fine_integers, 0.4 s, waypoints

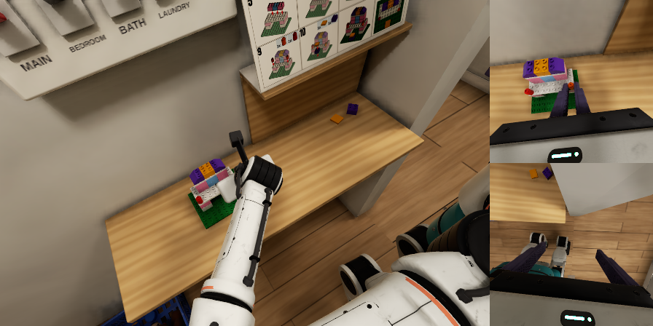R 299 -197 282, 0 0 -100, 0 -100 0, 128. L 443 415 74, 58 8 -81, 14 -99 0, 14. Base. Camera 81 463 652, 56 -13 -82, -39 -91 -13
29884,-19740,28153,31386,-38,36,12800,44258,41475,7384,-29463,-2139,-9450,1447,0,0,0

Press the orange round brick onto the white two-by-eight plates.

29903,-19727,28153,31430,-30,6,12800,44405,41529,6847,-29336,-2095,-9531,48,-22,0,3
